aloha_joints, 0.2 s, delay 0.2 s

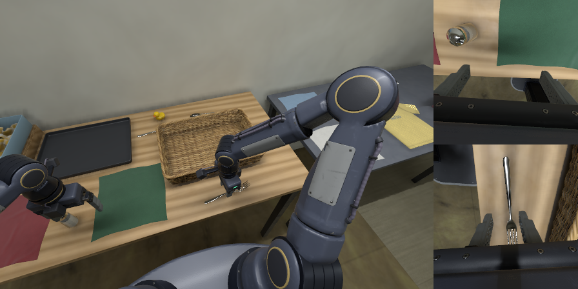R joints 11 34 29 124 -53 46 -39, 359 -137 72, 0 0 -100, 99 15 0, 40. L joints 78 51 94 116 -69 88 37, 364 330 140, 0 0 -100, 0 -100 0, 110. Torso joints 570. Base. Head -15 50. Camera 47 -19 720, 62 -16 -77, -26 -97 0
[1.370, 0.883, 1.634, 2.027, -1.203, 1.537, 0.638, 1.00, 0.190, 0.591, 0.510, 2.162, -0.928, 0.801, -0.682, 0.37, 0.570, 0.000, 0.000, 0.000, -0.258, 0.873]

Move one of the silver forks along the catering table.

[1.369, 0.883, 1.633, 2.026, -1.203, 1.537, 0.638, 1.00, 0.177, 0.634, 0.476, 2.156, -0.974, 0.772, -0.652, 0.34, 0.570, 0.000, 0.000, 0.000, -0.259, 0.874]
